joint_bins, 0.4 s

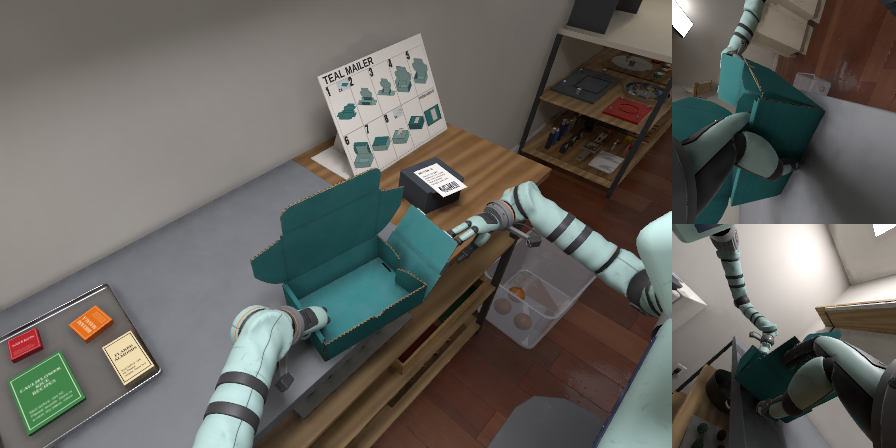R joints 12 43 7 98 148 -88 -48, 429 -255 931, 19 71 -68, 17 66 73, 58, tips 13 4 104, 17 74 106, 3 75 106. L joints 61 44 -57 91 102 -52 -50, 539 47 865, 41 -15 -90, 20 98 -7, 4, tips 12 -29 104, 16 -45 103, 4 -46 103. Torso joints 234. Base. Camera 170 332 1575, 52 -51 -68, -70 -72 0

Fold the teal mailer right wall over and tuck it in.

127 128 129 127 129 127 127 184 128 128 128 128 128 127 128 128 128 128 128 128 129 128 128 129 0 128 134 131 128 125 129 128 126 129 128 128 128 128
